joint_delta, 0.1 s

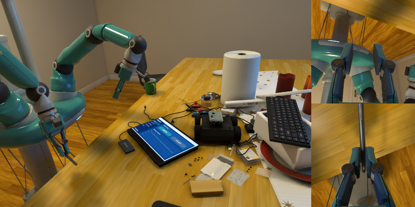R joints 2 23 134 -87 26 98, 441 -250 94, 31 -13 -94, -37 -93 0, 8. L joints -16 57 53 1 99 43, 512 37 211, -46 -19 -87, 38 -93 0, 32. Torso joints 505. Camera 1025 -678 557, -38 82 -43, 92 38 -8

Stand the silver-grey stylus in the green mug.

R428481518522497463493 L500500501500499500500
